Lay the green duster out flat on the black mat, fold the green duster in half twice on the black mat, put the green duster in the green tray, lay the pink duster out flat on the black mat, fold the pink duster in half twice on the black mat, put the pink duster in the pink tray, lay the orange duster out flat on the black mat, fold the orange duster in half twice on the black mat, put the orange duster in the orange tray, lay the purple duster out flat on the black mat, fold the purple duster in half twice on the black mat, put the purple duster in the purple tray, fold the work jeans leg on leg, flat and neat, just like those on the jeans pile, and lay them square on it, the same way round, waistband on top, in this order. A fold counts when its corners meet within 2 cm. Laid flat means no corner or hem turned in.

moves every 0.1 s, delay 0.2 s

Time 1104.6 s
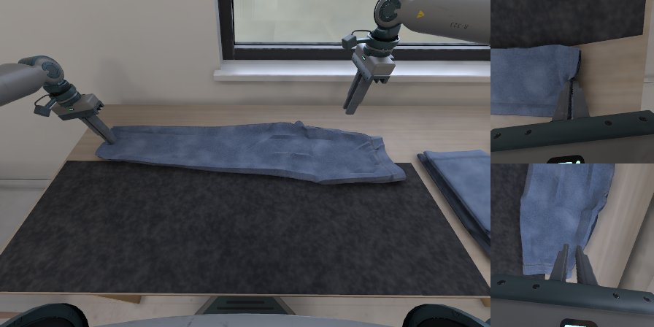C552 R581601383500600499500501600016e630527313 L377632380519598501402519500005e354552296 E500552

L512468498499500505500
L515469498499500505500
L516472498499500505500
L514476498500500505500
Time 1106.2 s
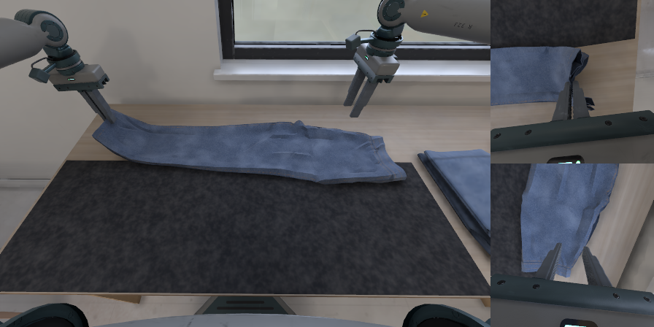C552 R583601382500600499493501600046e632528311 L391608379505600500400505499005e357542299 E500552

R516501492500486500500 L545467498500500505500e522480521
R516501492500486500500 L546471499500500505500
R516501491500486500500 L547475499500500506500
R516501492500485500500 L549479498500500506500
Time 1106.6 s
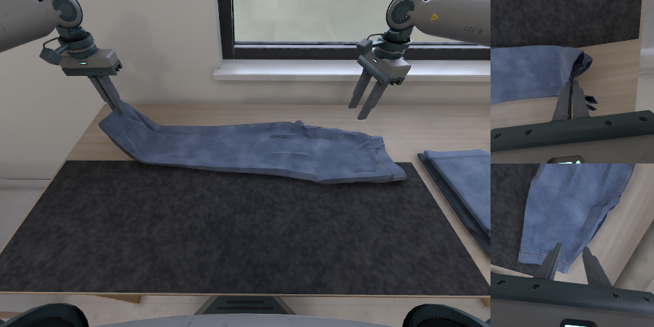C552 R588601380500600499478501597046e635529308 L404598379500600500400500499005e362536305 E500552

R516501492500485500500 L550483498500500506500
R516501493500485500500 L550485498500501507500e535485527
R516501493500486500500 L550487497500500507500
R516500493500486500500 L550488497500500507500
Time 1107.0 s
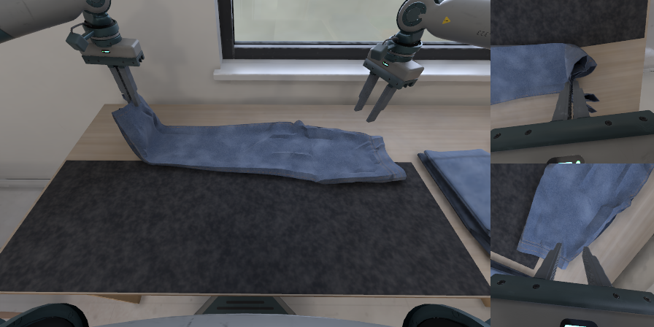C552 R593602378500600499462501593046e638531305 L420592379493600500400493500005e371531313 E500552

R516500493500486500500 L550490496500500506500
R515500493500486500500 L551490496500500506500e544487525
R515500493500486500500e507502492 L552492496500500506500
R516500493500486500500 L552495496500500507500
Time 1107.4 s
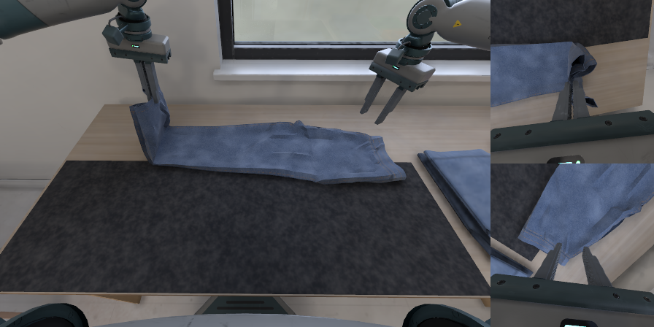C552 R598603376500600499448501586046e641532302 L435589379486599500401486500005e383527321 E500552

R516499493500486500500 L551498497500500507500
R517500492500486500500 L550501497500500508500
R516500492500486500500 L550506497500500508500
R515500492500486500500 L550510496501500508500
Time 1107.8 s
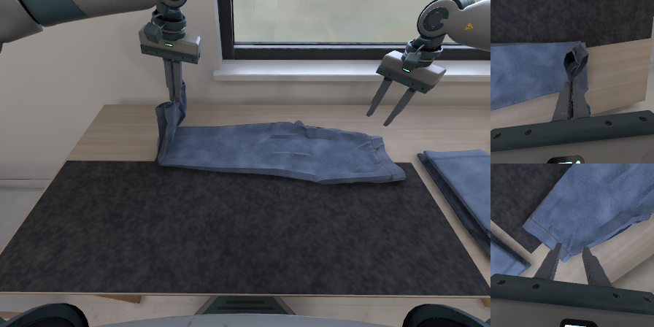C552 R603603374500600499436501577046e644533299 L452589378478598500402478500005e398523328 E500552

R514500491500486500500 L549515497501500508500
R513500491500486500500 L547518498501500507500
R512499492500486500500 L546521499500501507500e559510515
R513499492500486500500 L546522499500501507500
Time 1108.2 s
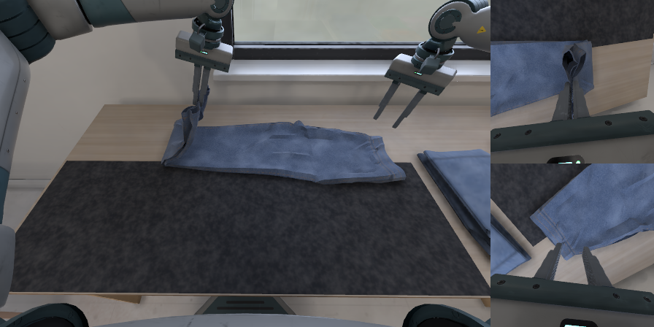C552 R607604372500600499425500566046e647534295 L467593378469595500405469499005e415525334 E500552

R514499493500486500500 L546524498501500507500e563509510
R515499493500486500500 L545524498501500507500e565505506
R516499493500486499500 L543525497501500507500
R516499492500486499500 L542526497501500507500
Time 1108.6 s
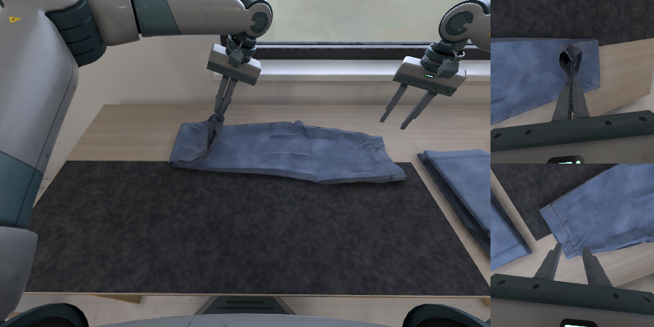C552 R612604370500600499415500553046e649535292 L482601378462592500408462500005e433527338 E500552

R516499492500486500500 L541528497501500506500e561521501
R515500493500486500500 L541530498501501506500
R516500493500486500500 L541532498501501506500
R515501492500486500500 L540534498501501506500
